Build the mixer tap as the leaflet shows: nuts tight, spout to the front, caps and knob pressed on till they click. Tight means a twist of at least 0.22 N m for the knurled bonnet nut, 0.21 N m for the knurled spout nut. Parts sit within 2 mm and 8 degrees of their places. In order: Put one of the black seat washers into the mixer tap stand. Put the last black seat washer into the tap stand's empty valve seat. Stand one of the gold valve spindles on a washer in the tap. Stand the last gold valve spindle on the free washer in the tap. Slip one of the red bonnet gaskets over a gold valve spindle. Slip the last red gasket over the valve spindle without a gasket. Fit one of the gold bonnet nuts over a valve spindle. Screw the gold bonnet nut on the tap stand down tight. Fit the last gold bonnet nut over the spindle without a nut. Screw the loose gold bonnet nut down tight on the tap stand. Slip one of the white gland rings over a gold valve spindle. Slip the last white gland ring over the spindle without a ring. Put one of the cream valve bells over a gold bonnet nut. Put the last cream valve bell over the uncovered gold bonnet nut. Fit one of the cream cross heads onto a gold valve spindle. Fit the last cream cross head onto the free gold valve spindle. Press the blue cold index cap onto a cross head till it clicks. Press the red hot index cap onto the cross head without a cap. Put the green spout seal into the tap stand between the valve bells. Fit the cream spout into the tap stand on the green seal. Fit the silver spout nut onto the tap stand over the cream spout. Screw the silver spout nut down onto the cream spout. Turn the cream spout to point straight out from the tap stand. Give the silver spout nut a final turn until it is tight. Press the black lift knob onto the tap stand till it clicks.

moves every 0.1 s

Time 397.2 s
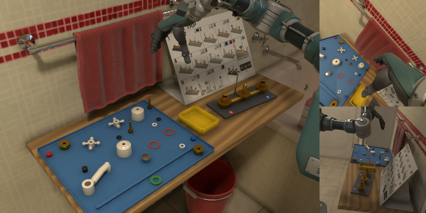C535 R507598456500600500419500559096t515488623i521606624m504606625r487607622l472604602e585583492

R500500498
B500504500
B501516500
R500499498 B503532500
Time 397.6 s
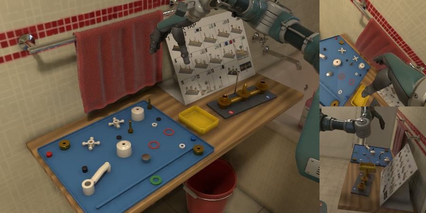C535 R506598454500600499419500559096t515488623i521606624m504606625r487607622l472604602e584583490

B505547500
B506557500
B506562500
B505560499
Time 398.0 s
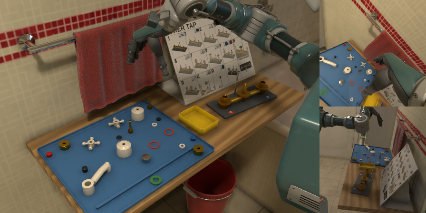C535 R489598435500600500419500559096t515488623i521606624m504606625r487607622l472604602e569582474

B504552499
B503540499
B502525500
hold
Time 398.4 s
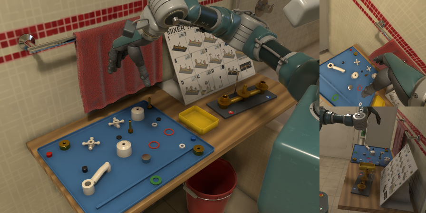C535 R480598424500600500419500559096t515488623i521606624m504606625r487607622l472604602e559583461

hold
hold
hold
hold
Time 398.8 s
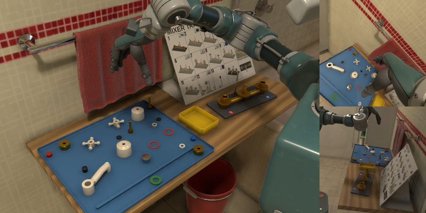C535 R481598426500600500419500559096t515488623i521606624m504606625r487607622l472604602e559583461

hold
hold
hold
hold
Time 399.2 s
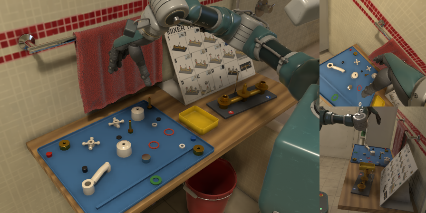C535 R481598425500600500419500559096t515488623i521606624m504606625r487607622l472604602e558583460

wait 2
Rm500497500
Ri498500500m500480498r500487501l500497502
Ri496500500m500453483r500460494l502476507
Ri495500500m502444459r502439468l506444494
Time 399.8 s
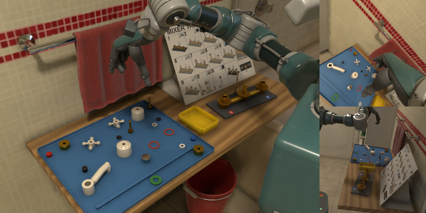C535 R480598425500600500419500559085t515488623i518605624m504571616r487578620l473589608e558583460

Rm503460454r503449451l507439465
Ri498500500m502484467r502475453l504462454
Rr501495474l501490464
Rm500500496l500501488
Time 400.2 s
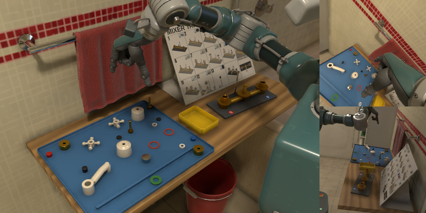C535 R481598425500600500419500559071t515488623i516605624m506543575r490540568l478538563e558583460

Rt500501500l501500498
R501501500r500500499l501500498
R502503502500501500500t500502501i500499500e506498502
R504507507500503500500i500498501e510499504
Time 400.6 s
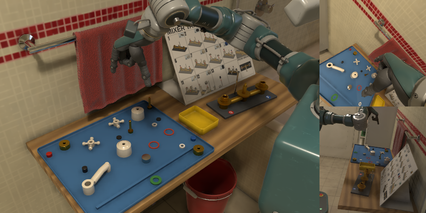C535 R481599426500600500420500560070t515489623i516604624m506544575r490540566l479538560e559582461

R506510512500504500500t500504501i499500500l500501499
R508515517500506500500t500504501i500495501
R510520521500507500500
R511522524500508500500t500505500i500494501
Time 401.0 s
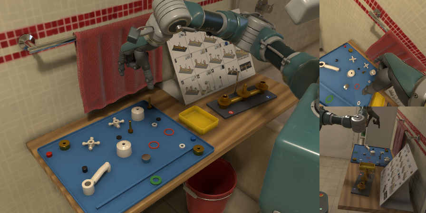C535 R484606434500600499425500566063t515493624i515599625m506544575r490540566l479539560e565585463

R511523526501508500500t500503501i500497501
R511524527501509500500t500513502i500487502m500500498r500501498l500500498
R510525527500509500500t500502500i500497500m500500499r500501500l501500500
R510525527500509500500t500506499i500494497m500500501
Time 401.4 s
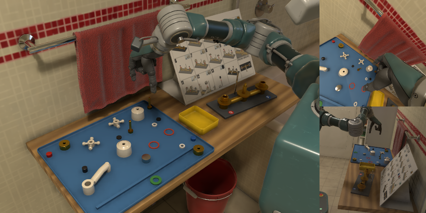C535 R488616445500600499434500575051t515502626i515591626m506544573r490541565l479539559e574590466

R511524527500508500500t500503496i500501499m500500501r500500501l500500501
R512523527501508500500t500508491i500497496
R511523527501509500500t500504494i500495493
R510524527501509500500t500503494
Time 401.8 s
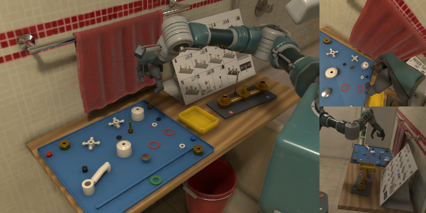C535 R493626457500600500443500582041t516508618i515586620m506544574r490541566l478539560e582594467

R510524528500509500500t500505491i500495492
R511525527500509500500t500505491i500496492
R510525525500508501500t500506491i500495491
R509527522501508501500t500505495i500496493
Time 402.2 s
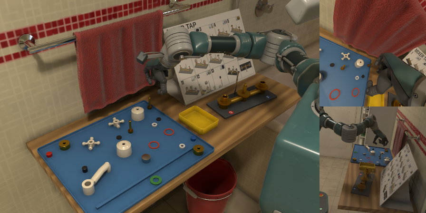C535 R497636468500600500453500588031t516515608i516579610m506544574r490541566l478539560e589598467

R508531519501508500500t501505498i501495497
R506533516500508500500t501505499i501495499
R503534512500507500500t501505500i501495500
R501531509501506500500i500495500
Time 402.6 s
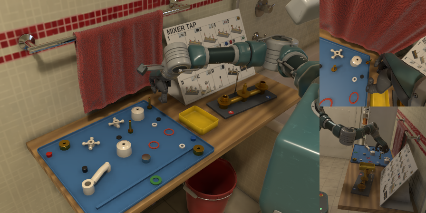C535 R499650475500600500463500593022t517521607i517573608m506544574r490541566l478539560e591602467

R501527505501505500500i500495500
R500518503t500501500i500496500
R501512501500502500500t500501500
R501506500t500503500i500499500
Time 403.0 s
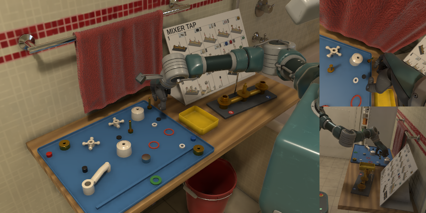C535 R499657477500600500467500594018t517523607i517569608m506544574r490541566l478539560e590606466

Rt500502499i501496499m500500499r500500499l501500499
R500500499t500499500i500499500r500499500l501500500
Rt500500499i500501500m500500501
Rt500501500m500500501
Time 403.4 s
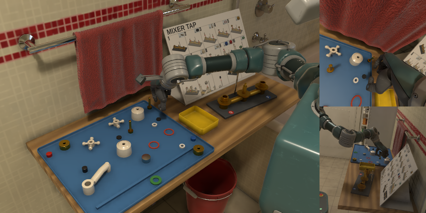C535 R499658477500600500467500594017t517524606i517568607m506544574r490540566l479539560e590606466

Ri500501500
Rr500501500
R500498498
hold
hold
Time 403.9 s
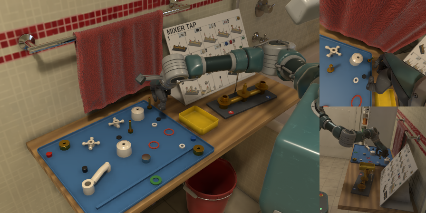C535 R499657477500600500467500594016t517525606i517569608m506544575r490540566l479539560e590606466

hold
R501501498
R501504498500499500500
R502508499500497500500
R502511499500496500500
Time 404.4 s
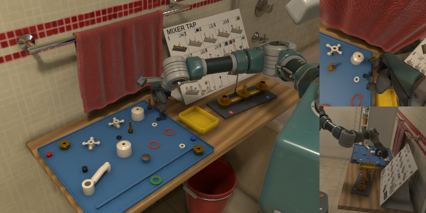C535 R500660477500600500465500594016t517525606i517569608m506544575r490540566l479539560e591606466

R502515499500495500500
R501518498500494500500
R502520498500494500500
R503520498501495500500
